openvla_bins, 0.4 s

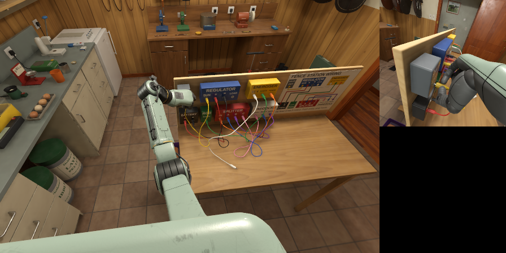R -21 -116 888, 11 28 95, 98 -20 -5, 1, tips 23 40 129, 25 67 131, 8 54 76, -14 52 68. Base. Head 83 48. Camera 847, 0 -67 -74

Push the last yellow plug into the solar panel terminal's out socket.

128 128 128 128 128 128 24 127 124 128 127 135 127 128 127 134 128 126 133 128 128 128 128 128
